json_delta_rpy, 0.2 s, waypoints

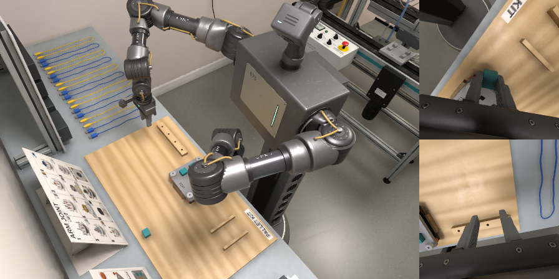R 421 -352 156, 0 0 -100, 12 -99 0, 38. L 260 57 107, 0 0 -100, 83 56 0, 24. Base. Camera 715 572 1250, -35 -51 -79, -87 49 7

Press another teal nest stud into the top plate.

{"right": {"position": {"x": 0.3, "y": 0.4, "z": 0.1}, "rotation": {"roll": 0.0, "pitch": 0.1, "yaw": 0.0}}, "left": {"position": {"x": 8.0, "y": -11.3, "z": -0.1}, "rotation": {"roll": 0.0, "pitch": 0.0, "yaw": 9.5}, "grip": 0.00}}
